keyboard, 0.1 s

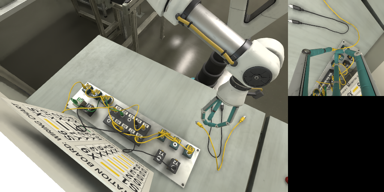R 245 544 160, -12 96 -27, -51 -29 -81, 10, tips 0 -22 199, 4 3 199, -5 5 200. Base. Camera 688, -2 89 46, 100 2 0

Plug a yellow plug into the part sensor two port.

> a4 f1 s1 k1 x2 index 6 0 2 middle -7 0 2
